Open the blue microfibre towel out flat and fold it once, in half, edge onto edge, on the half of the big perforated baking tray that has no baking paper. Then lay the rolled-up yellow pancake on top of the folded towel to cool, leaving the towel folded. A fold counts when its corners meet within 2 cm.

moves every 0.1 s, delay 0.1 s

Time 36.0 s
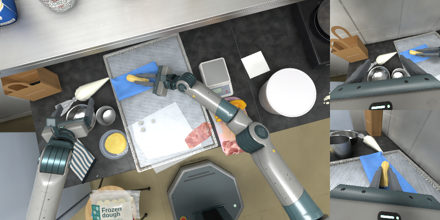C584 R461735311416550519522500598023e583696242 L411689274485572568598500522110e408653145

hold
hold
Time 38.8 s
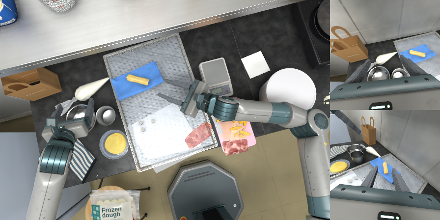C584 R493699292422550537542500591052e628684255 L411689274485572568598500522110e408653145

hold
hold
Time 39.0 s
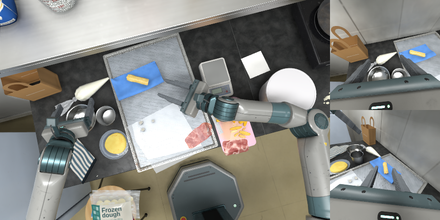C584 R493699292422550537542500591052e628684255 L411689274485572568598500522110e408653145

hold
hold
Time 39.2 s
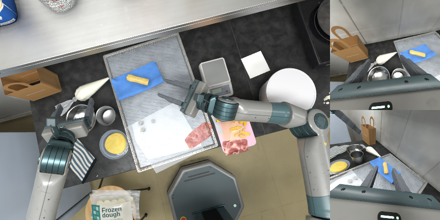C584 R493699292422550537542500591052e628684255 L411689274485572568598500522110e408653145

hold
hold
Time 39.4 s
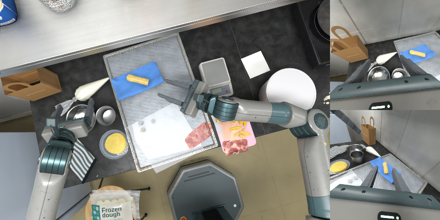C584 R493699292422550537542500591052e628684255 L411689274485572568598500522110e408653145

hold
hold
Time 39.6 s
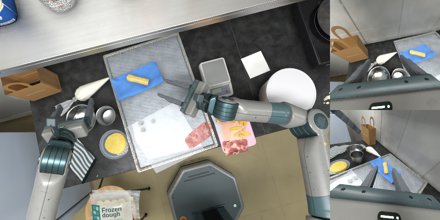C584 R493699292422550537542500591052e628684255 L411689274485572568598500522110e408653145

hold
hold
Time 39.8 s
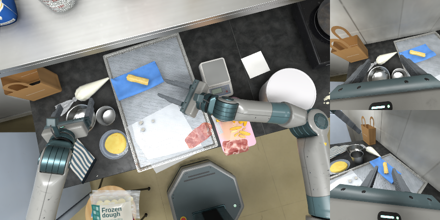C584 R493699292422550537542500591052e628684255 L411689274485572568598500522110e408653145

hold
hold
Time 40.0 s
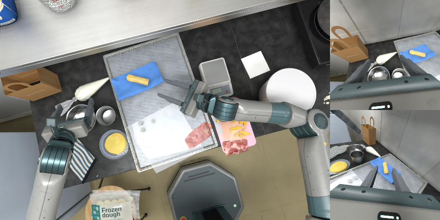C584 R493699292422550537542500591052e628684255 L411689274485572568598500522110e408653145

hold
hold
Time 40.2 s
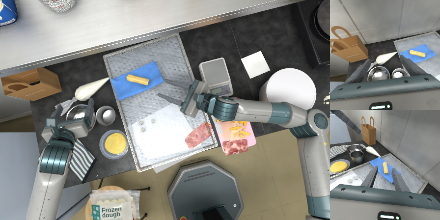C584 R493699292422550537542500591052e628684255 L411689274485572568598500522110e408653145

hold
hold
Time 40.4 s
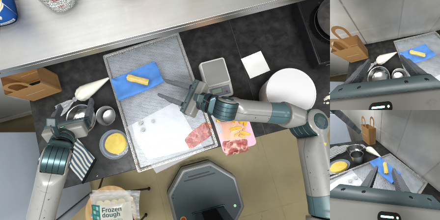C584 R493699292422550537542500591052e628684255 L411689274485572568598500522110e408653145

done
